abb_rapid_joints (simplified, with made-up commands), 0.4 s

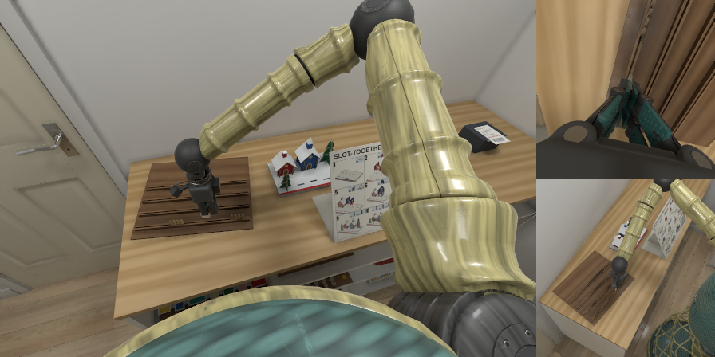R joints 109 28 53 118 93 57 11, 607 -40 88, 0 0 -100, 95 -30 0, 2. Torso joints 745. Base. Head -24 49. Camera 122 -32 741, 61 -26 -75, -40 -92 0
MoveAbsJ [108.9,28.1,52.6,117.9,92.7,57.4,11.0], v10, fine, tool0;
g_MoveTo 2.5;
Set_torso [745.0];
Set_base [0.0,0.0,0.0];
Set_head [-23.5,48.5];

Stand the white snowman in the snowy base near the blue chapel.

MoveAbsJ [110.0,28.4,53.2,118.2,94.2,58.3,10.3], v40, fine, tool0;
g_MoveTo 0.0;
Set_base [-0.1,0.0,0.0];
